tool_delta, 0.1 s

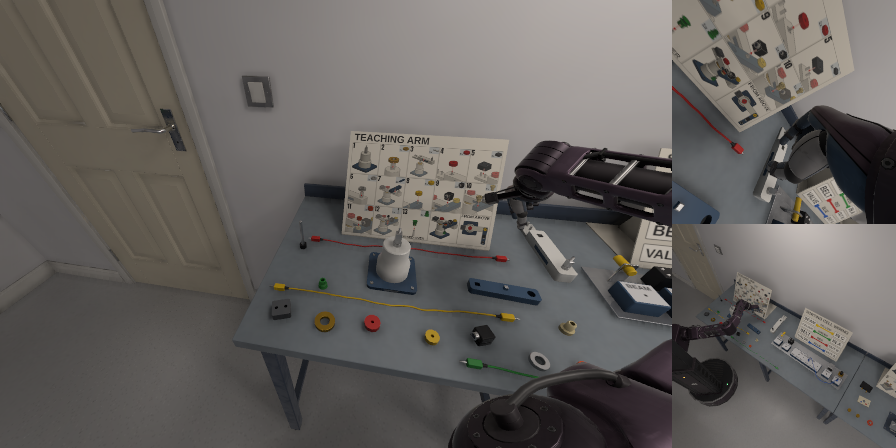R 409 348 456, 37 92 -9, 22 1 97, 15, tips 13 20 104, 13 59 105, 6 36 62, -8 34 55, -18 33 50. Base. Head -30 38. Camera 505, 0 62 79, 100 0 0

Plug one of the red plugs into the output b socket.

R514507526499480498501t500500500i500500500m500500500r500500500l500500499 B500500500
